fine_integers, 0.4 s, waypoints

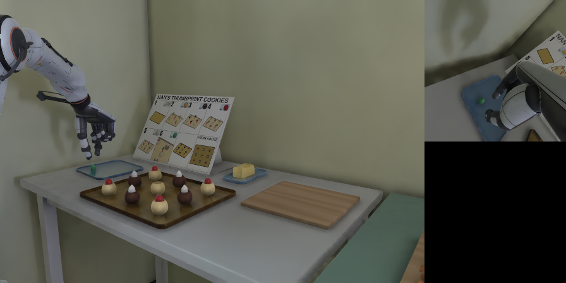R 643 453 78, 0 -1 -100, 93 36 -1, 15, tips 21 41 176, 21 93 178, 9 61 105, -14 57 94, -30 55 84. Base. Camera -85 -568 343, 81 56 -19, 57 -82 -1
64323,45273,7829,17732,25920,-159,1522,2092,4064,17633,2143,9324,17802,901,6108,10460,-1381,5721,9398,-3046,5514,8410,0,0,0

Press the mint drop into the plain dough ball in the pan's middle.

64590,47048,5774,17599,26036,36,1520,2089,4074,17633,2118,9210,17782,877,6168,10451,-1383,5723,9405,-3025,5530,8401,12,15,0
